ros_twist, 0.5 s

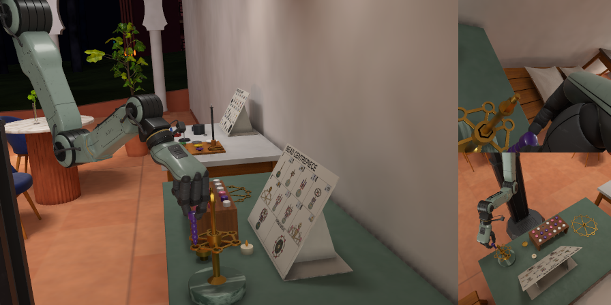R 479 -458 230, 0 0 -100, 57 -82 0, 7, tips 20 39 149, 21 76 150, 8 54 76, -14 51 67. Camera 400 -1418 594, 17 96 -23, 98 -19 -5

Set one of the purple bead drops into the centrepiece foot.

twist: {linear: {x: 0.001, y: 0.002, z: -0.060}, angular: {x: 0.00, y: 0.00, z: 0.00}}
gripper: {position: 0.000}
thumb: {thumb_x: 0.000, thumb_y: 0.000, thumb_z: 0.000}
index: {index_x: 0.000, index_y: 0.000, index_z: 0.000}
middle: {middle_x: 0.000, middle_y: 0.000, middle_z: 0.000}
ring: {ring_x: 0.000, ring_y: 0.000, ring_z: 0.000}
